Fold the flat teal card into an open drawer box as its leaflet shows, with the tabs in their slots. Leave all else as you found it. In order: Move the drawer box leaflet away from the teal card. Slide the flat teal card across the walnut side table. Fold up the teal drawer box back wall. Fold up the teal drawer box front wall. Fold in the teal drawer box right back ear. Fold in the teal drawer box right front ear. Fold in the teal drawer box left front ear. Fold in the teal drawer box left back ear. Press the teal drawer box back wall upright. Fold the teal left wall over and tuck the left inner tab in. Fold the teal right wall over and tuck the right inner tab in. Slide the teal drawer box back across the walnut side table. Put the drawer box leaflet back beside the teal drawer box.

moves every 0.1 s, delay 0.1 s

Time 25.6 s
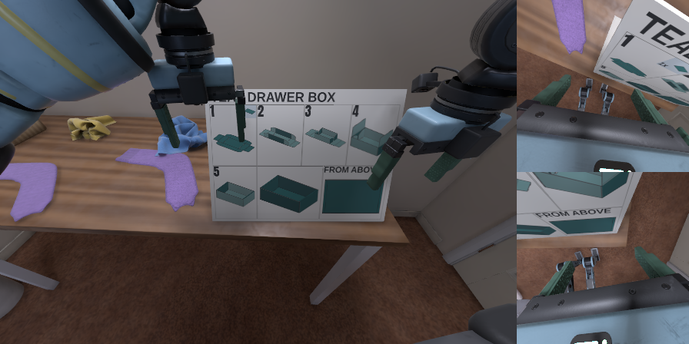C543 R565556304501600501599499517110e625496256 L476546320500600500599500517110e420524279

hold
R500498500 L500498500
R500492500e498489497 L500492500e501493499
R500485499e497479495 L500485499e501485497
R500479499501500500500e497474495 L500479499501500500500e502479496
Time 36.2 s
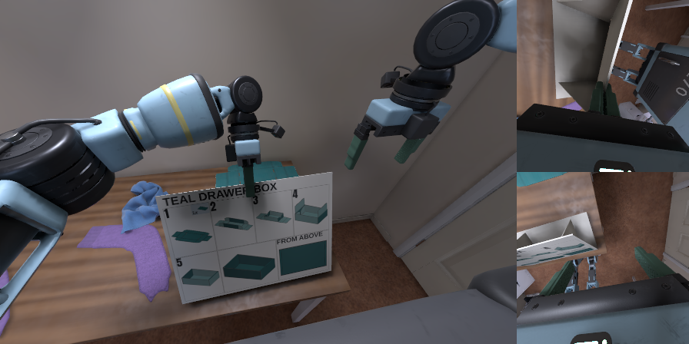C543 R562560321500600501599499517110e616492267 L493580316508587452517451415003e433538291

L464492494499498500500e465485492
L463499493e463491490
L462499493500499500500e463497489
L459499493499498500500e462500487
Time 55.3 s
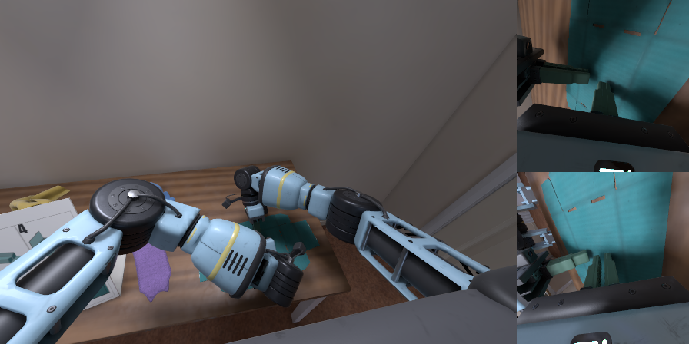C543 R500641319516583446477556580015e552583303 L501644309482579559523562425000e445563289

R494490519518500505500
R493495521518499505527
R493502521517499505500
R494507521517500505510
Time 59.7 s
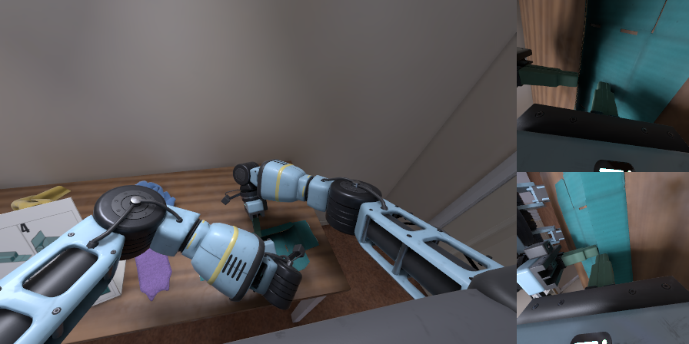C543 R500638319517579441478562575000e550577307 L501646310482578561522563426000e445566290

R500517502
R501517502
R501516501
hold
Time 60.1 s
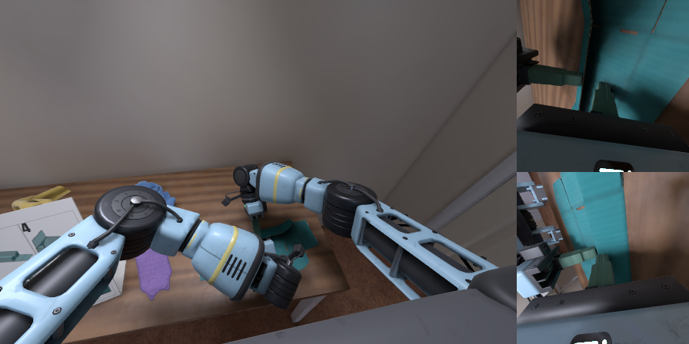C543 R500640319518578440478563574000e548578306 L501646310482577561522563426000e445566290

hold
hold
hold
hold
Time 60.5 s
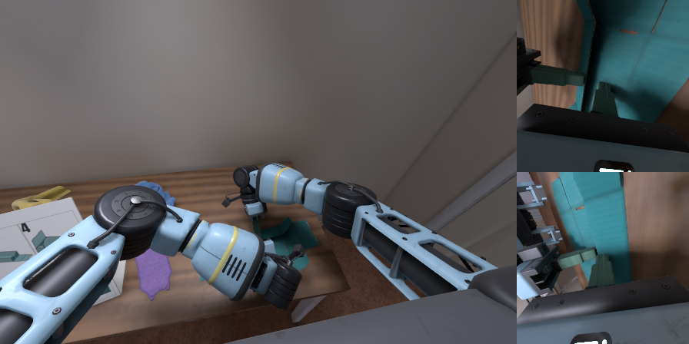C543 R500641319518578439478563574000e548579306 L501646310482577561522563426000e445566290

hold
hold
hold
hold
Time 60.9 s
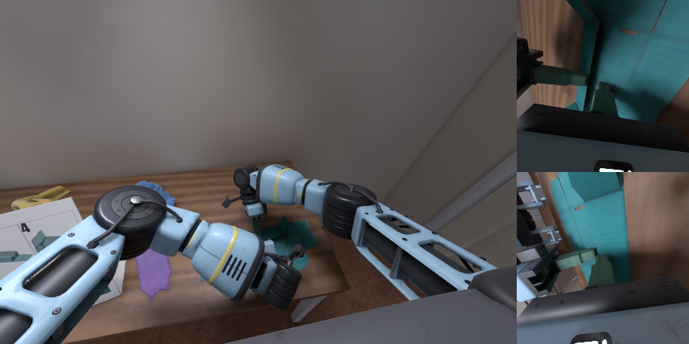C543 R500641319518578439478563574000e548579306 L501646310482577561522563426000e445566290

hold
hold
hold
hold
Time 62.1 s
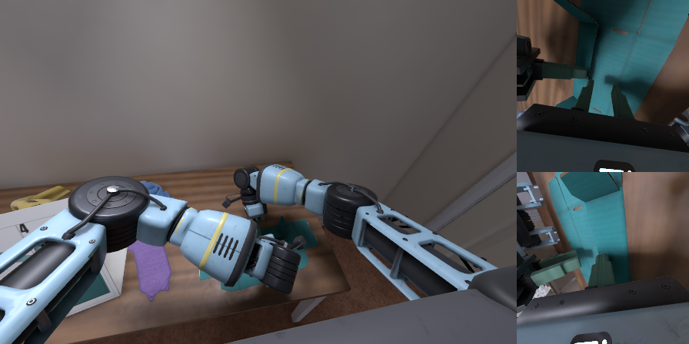C543 R500642319517578440478562575000e548579305 L503639304487589544525546415039e439561290

L505502483484500496518
L505505483484500495500
L504508485484500495500
L504512488484500495500
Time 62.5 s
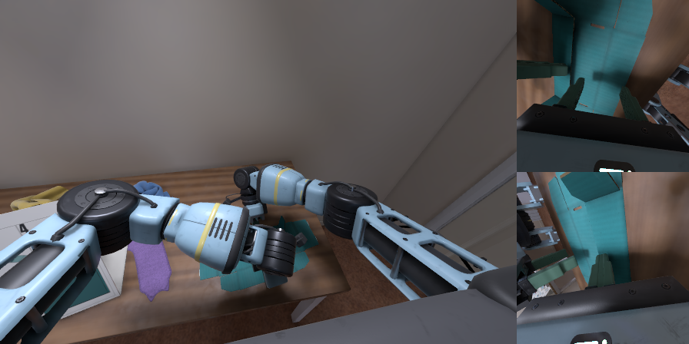C543 R500642319517578440478562575000e548579305 L505640297494597522528523407065e435563290

L503515490485500496500
L501517494491500497500
L501516498
L500510500499500500500
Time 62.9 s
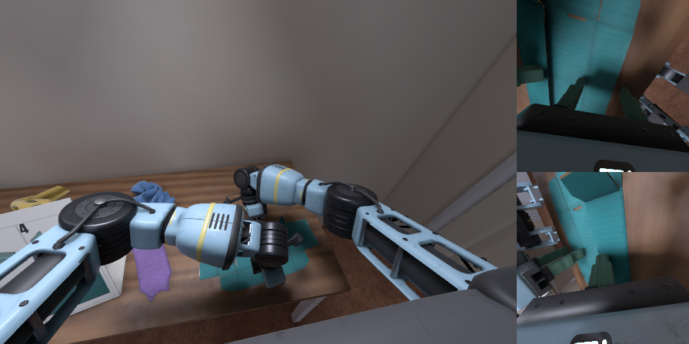C543 R500642319517578440478562575000e548579305 L506646293499600505528505404065e433569288

L500505501
hold
hold
L497503506502497500500
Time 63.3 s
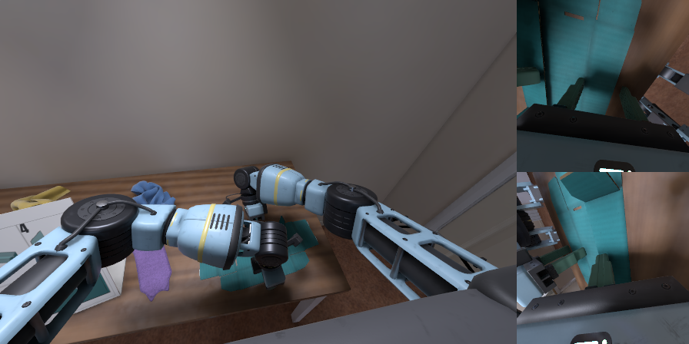C543 R500642319517578440478562575000e548579305 L506647293499600503528503404064e433570288

L494502511502495501500e498496501
L494502514503496501500
L496502513
hold
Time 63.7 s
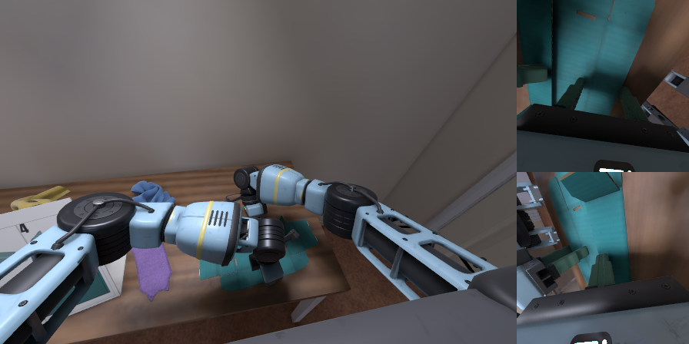C543 R500642319517578440478562575000e548579305 L504647296499600504532504405065e432569288

L498502507
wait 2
L497501507505499494500
L498500507508500488500
L499500507508506489500
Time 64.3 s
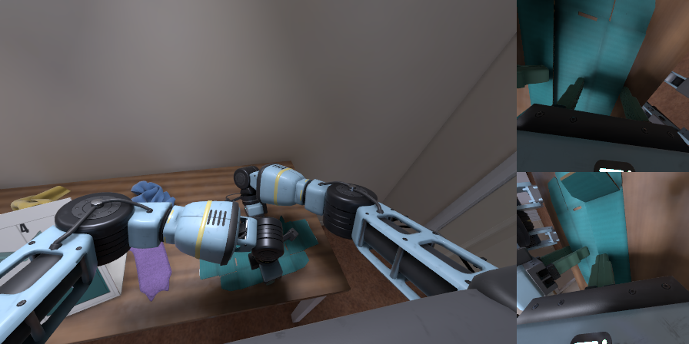C543 R500642319517579441477562575000e548579305 L504647297503600505532504405066e429569288

L501500508507512494500
L500497507510509501500
L498493506516503506500
L498488506518499509500
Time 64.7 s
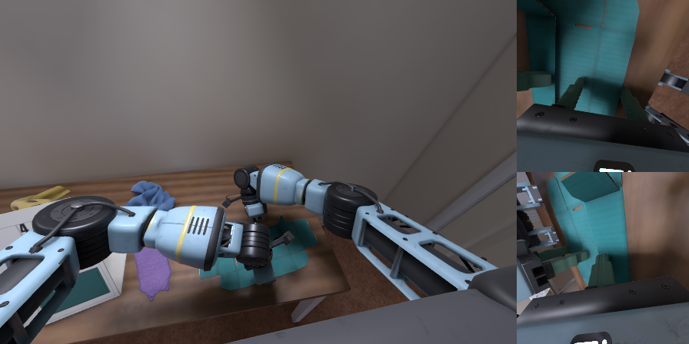C543 R500642319517579441478562575000e548579305 L505646297514598513522510403066e424569287

L498483507518496510500
L497481509517494511500e525484506
L496481511515494511488e527484505
L497484512514495510500
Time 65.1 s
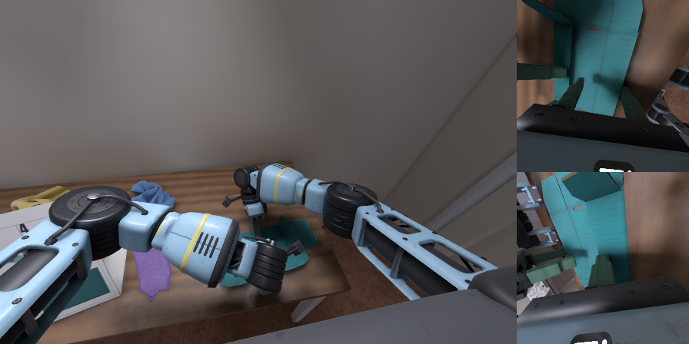C543 R500642320517579441478561576000e548579305 L505640298500593536522535409066e432565289

L497490511512496508473
L496493512510497505500
L496495514509499503485
L496500515509500503500
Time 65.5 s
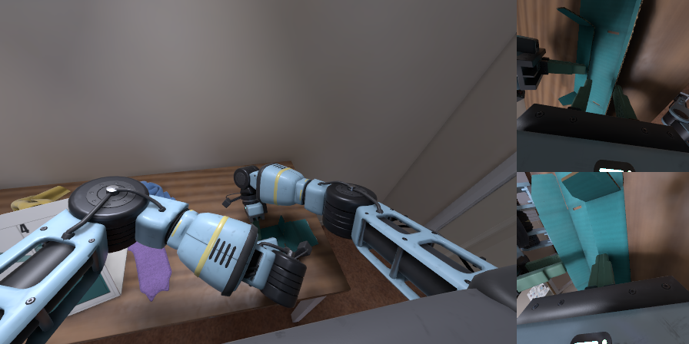C543 R500642319517579441477561576000e548579305 L503635302487585550522552417039e440561290

L496503514508500503490
L496508513505500502500
L497511512503500500494
L498513508
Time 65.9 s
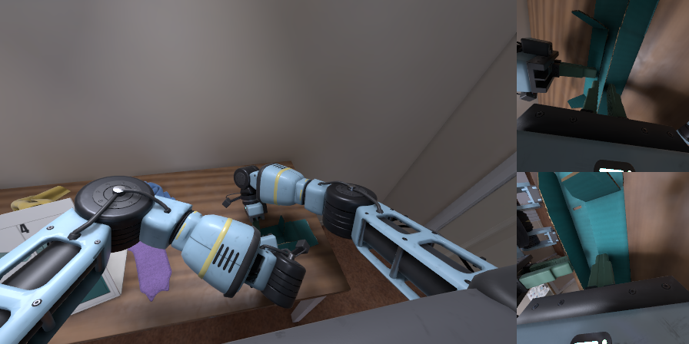C543 R500642319517579441478561576000e548579305 L502636308484579559520561423016e441562290

L499512505500500500490
L499513502
L500515499
L500516498e504507499
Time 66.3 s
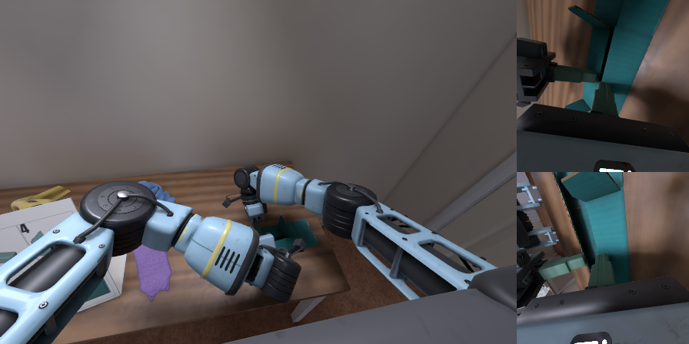C543 R500642319517579441478561576000e548579305 L501640311484578560520563425000e441564290

L500518498
hold
hold
L501512495
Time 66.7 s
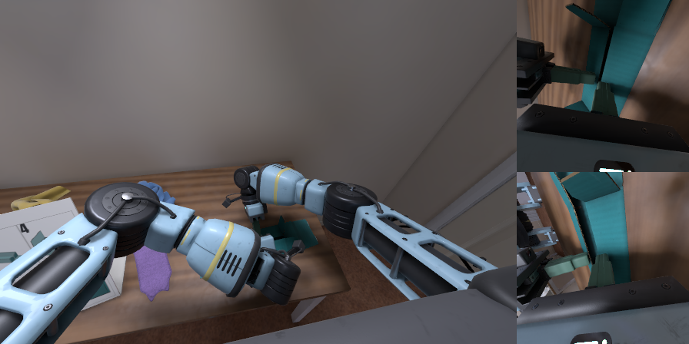C543 R500642319517579441478562576000e548579305 L501642312483577562520564426000e442565290

hold
hold
hold
hold
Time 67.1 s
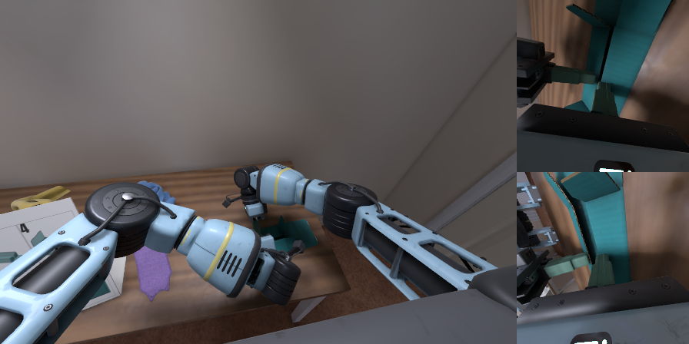C543 R500642319517579441478561576000e548579305 L501642312483576562520565426000e443565290

hold
hold
hold
hold
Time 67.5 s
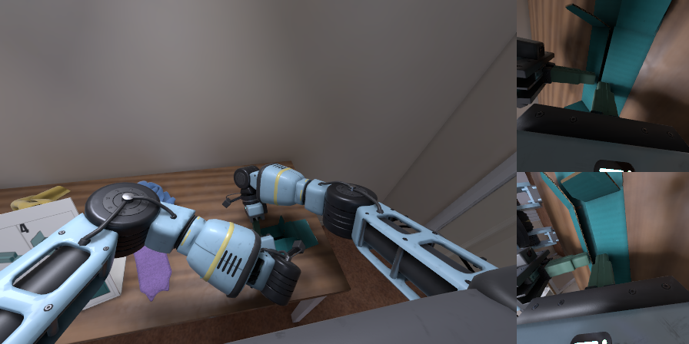C543 R500642319517579441478562576000e548579305 L501642312483576562520564426000e443565290

hold
hold
hold
hold
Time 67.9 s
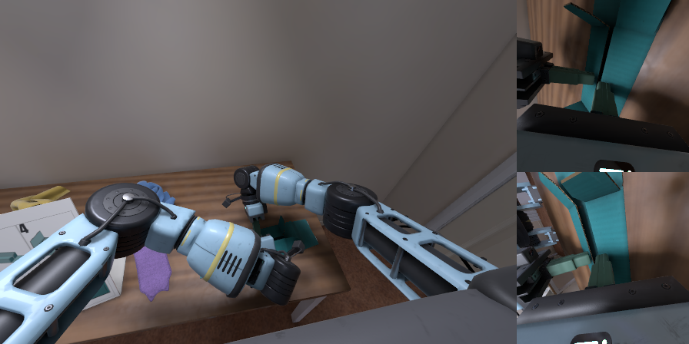C543 R500642319517579441478562576000e548579305 L501642312483577562520564426000e443565290

hold
hold
hold
hold
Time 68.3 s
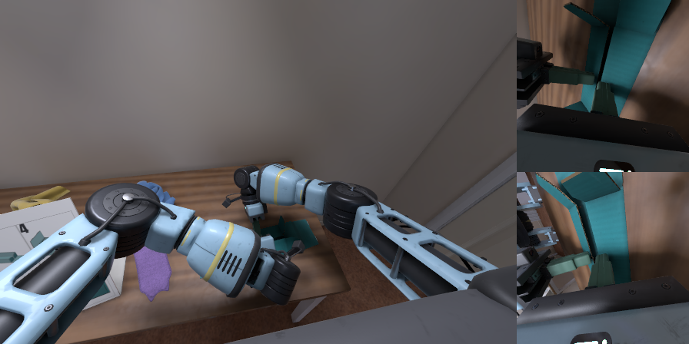C543 R500642319517579441478562576000e548579305 L501642312483577562520564426000e443565290

hold
hold
hold
hold
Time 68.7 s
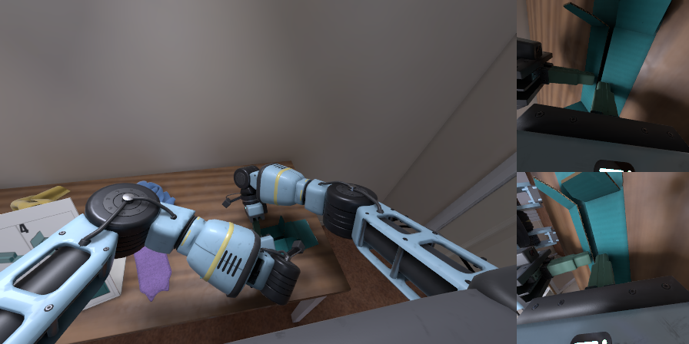C543 R500642319517579441478562575000e548579305 L501643312483577562520564426000e442565290

hold
hold
hold
hold
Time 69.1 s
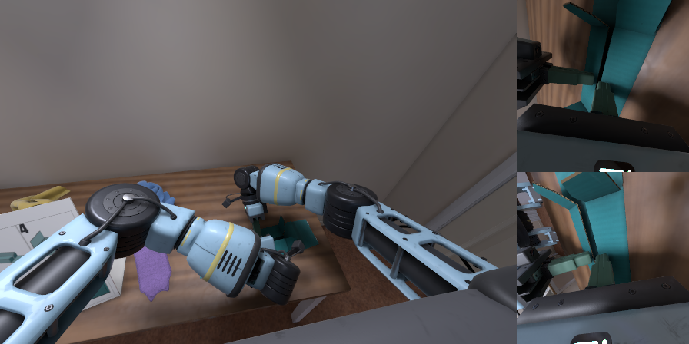C543 R500642319517579441478562575000e548579305 L501643312483577562520564426000e442565290

hold
hold
hold
hold
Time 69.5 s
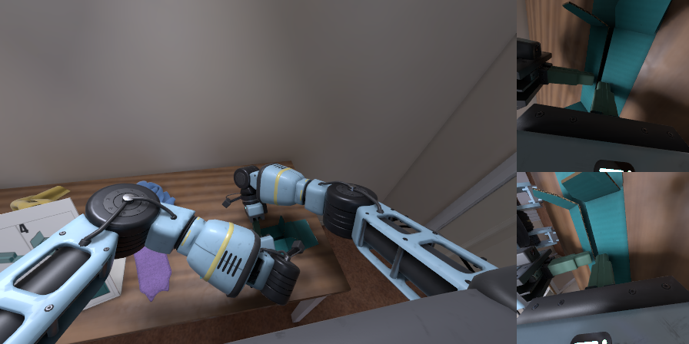C543 R500642319517579441478562575000e548579305 L501643312483577562520564426000e442565289

hold
hold
hold
hold
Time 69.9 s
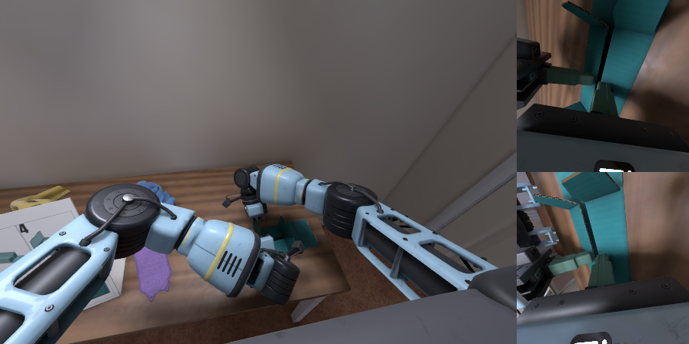C543 R500642319517579441478562575000e548579305 L501643311484577562520564426000e442565289

hold
hold
hold
hold
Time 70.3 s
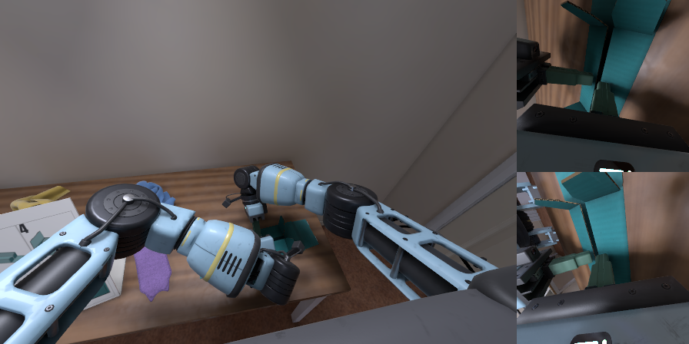C543 R500642319517579441478562575000e548579305 L501643311484577561520564426000e442565289

hold
hold
hold
hold
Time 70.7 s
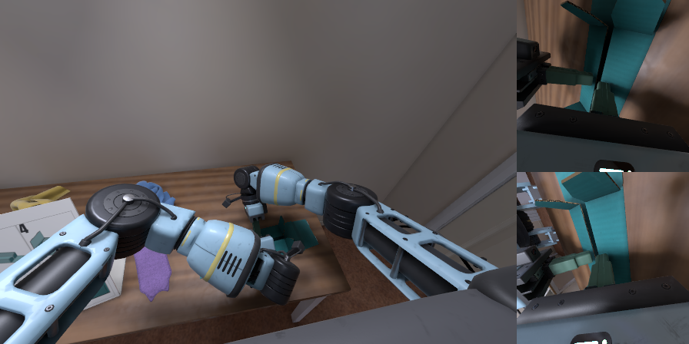C543 R500642319517579441478562575000e548579305 L501643311484577561520564425000e442565289

L503496488495495494500
L505488481494489488500
L506485479494486487500
L505487478495486487500
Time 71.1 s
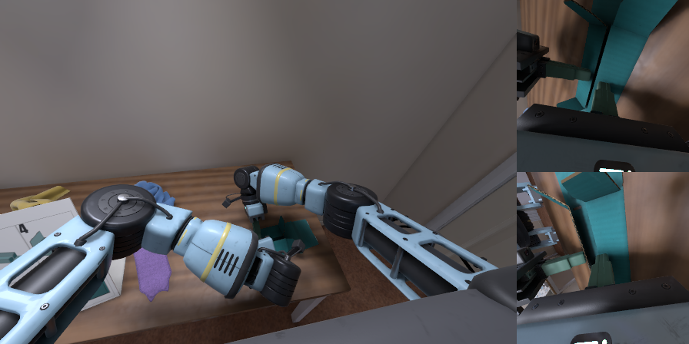C543 R500642319517579441478562575000e548579305 L502641307486581557531558425000e440566289

L503490477495487487500
L500490477495487487500e486506497
L493487481496487487500e480503497
L487485485496487487500e472503496
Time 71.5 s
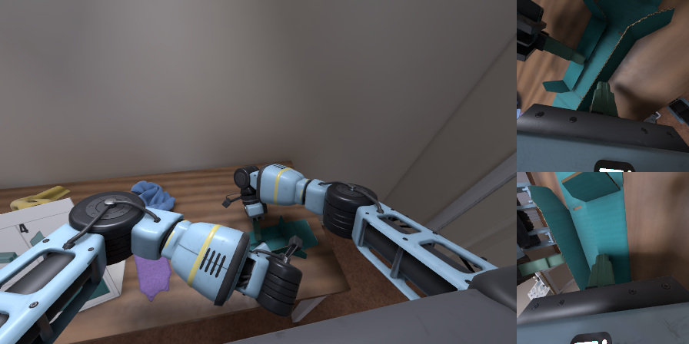C543 R500642319517579441478562575000e548579305 L503635298492587548556544430000e435569288

L482486492495486487500e466504495
L480488498495486487500e463503493
L480493504496487487500e462503490
L481496508496487487500
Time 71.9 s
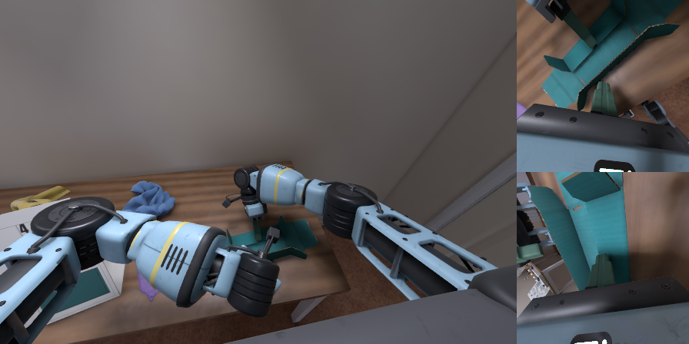C543 R500642319517579441478562575000e548579305 L496629293500591542577527442000e421570286

L484500511496487487500
L487502513496487487500
L490504513496487487500
L493507513495487487500
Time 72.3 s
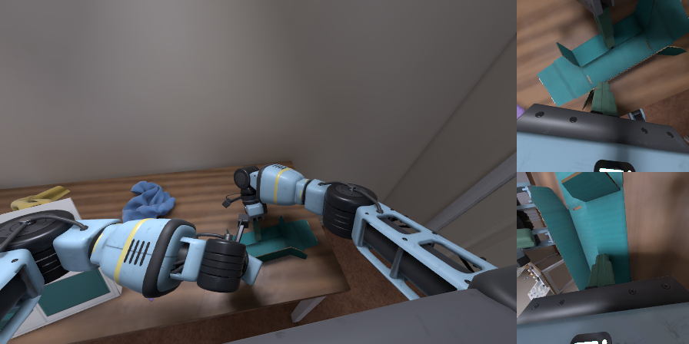C543 R500642319517579441478562575000e548579305 L489628298510592537590507458000e407573280

L496511512495487487500
L497515512496486487500
L499519511496486487500
L500522509496487487500e490517485
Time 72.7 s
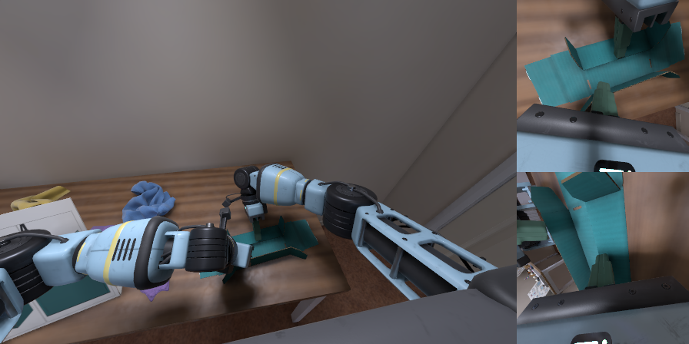C543 R500642319517579441478562575000e548579305 L487633303521592534596486477000e399579273

L500524507496487487500e491518484
L500524504496487487500e492519482
L500520502497488488500
L500515501497489489500
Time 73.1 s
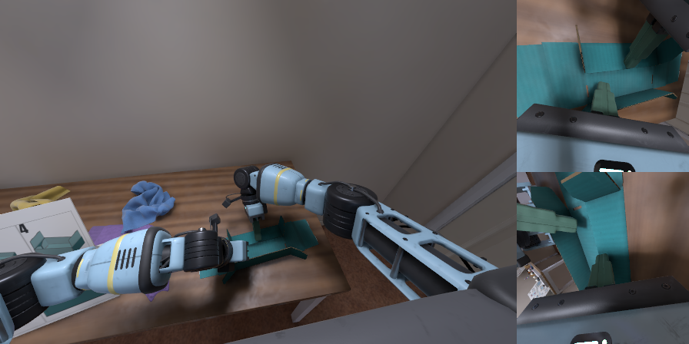C543 R500642319517579441478562575000e548579305 L487643306532589534594467498000e395587266

L500513500497489489500
L500513500497490490500
L500513500497494495500
hold
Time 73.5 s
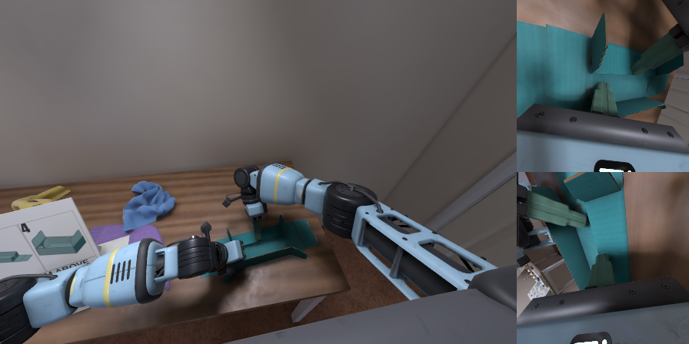C543 R500642320517579441478561576000e548579306 L487646307541583537586452514000e393592260

hold
R498497509502508500500
R496488519503516499500 L501512499
R495485525504519500500
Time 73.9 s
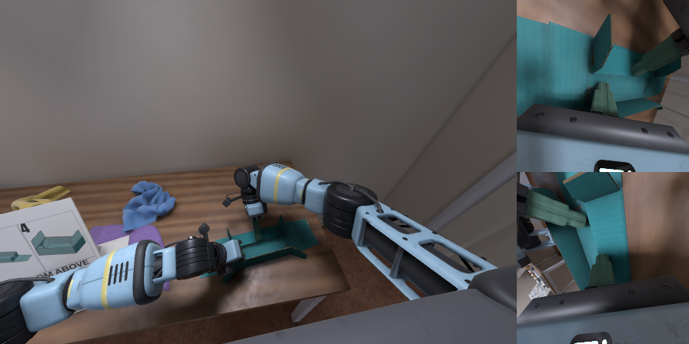C543 R499641320515579441481561577000e549579306 L486646307542583537585450516000e392592259

R495487525504519500500 L501511499
R498489527504519500500 L501511499499500501500
R504493529504519500500
R520502528504519500500
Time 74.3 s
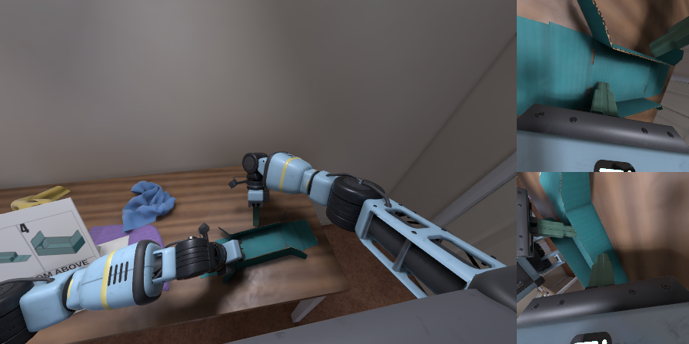C543 R498635331499583444504556583000e551575307 L486646306542583537585450516000e392592259

R536513527504519500500e536502503
R544520524504519500500
R544521519504518500500
R541515505503518500500
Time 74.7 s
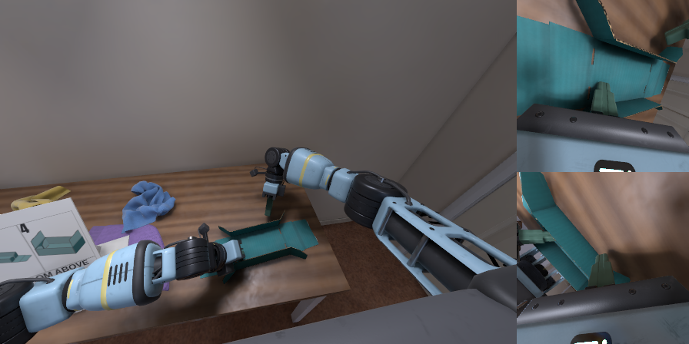C543 R511639342483586452528551581000e564576308 L486646306542583537585450516000e392593259

R537507491503517499500
R526503477503517500500
R514502467503516500500e557502478
R497498466503517500500e542499482
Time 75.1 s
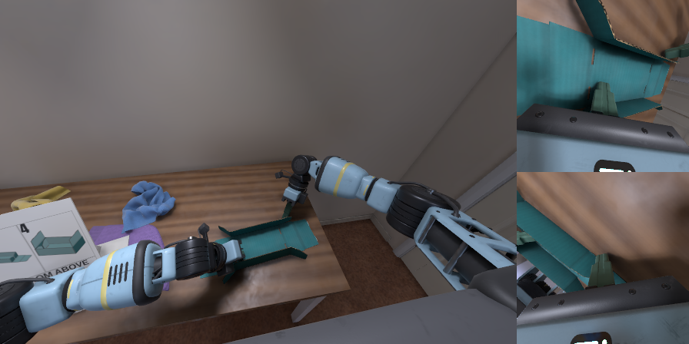C543 R526643339472588462549547574000e589579302 L486646306542583537585450516000e392593259

R476494470503517500500
R457499478502517501500
R443508488502517502500
R498501501500500500514 L498501501500500500500
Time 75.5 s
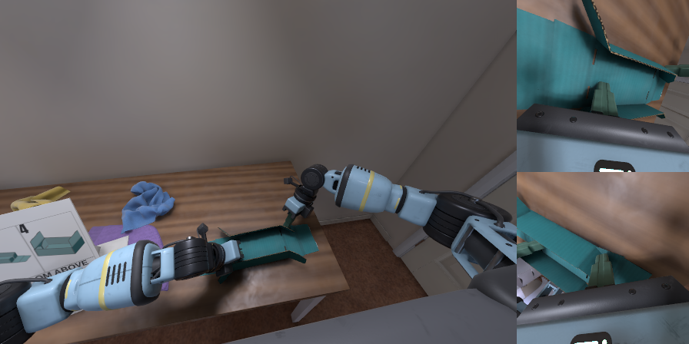C543 R523640331467592478568540561000e601578297 L485646306540584536586452517000e390592259

R503500503500501500505
hold
hold
hold
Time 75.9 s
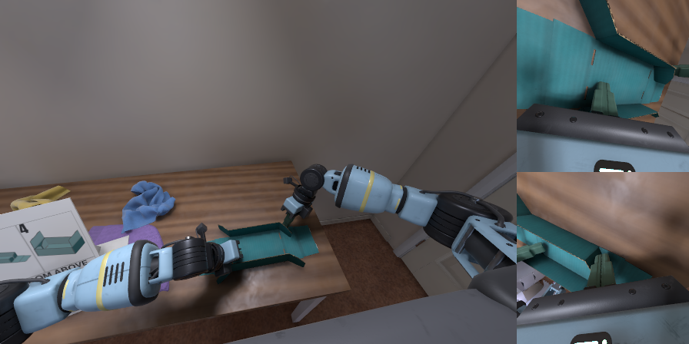C543 R523640330467592478569540561000e602578297 L485645306540584536586451517000e391592258

hold
hold
L501509500
R500501500500501500500 L501514500
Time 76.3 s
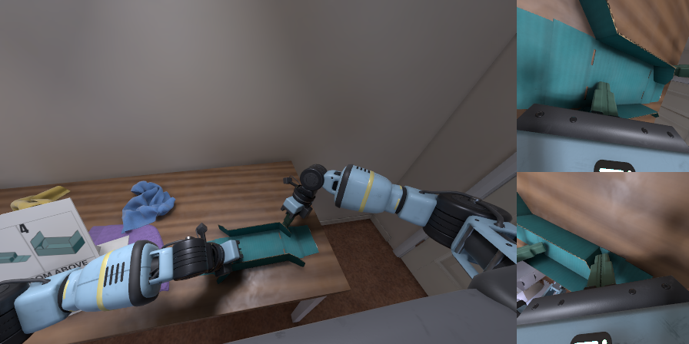C543 R523640330467592477568540561000e602578297 L485645306541584537586451517000e391592258

R505505498501508500500 L500514500
R510510496502515501500
R510510492502518501500
R505506488502519501500
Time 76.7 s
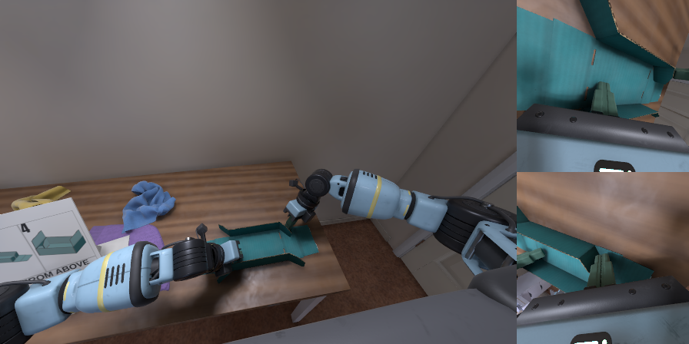C543 R526643329463592485577539551000e606579294 L485646306541583537585450516000e391593258

R495501486503519501500
R486497487503519501500
R480494491502518501500
R478494495502515501500
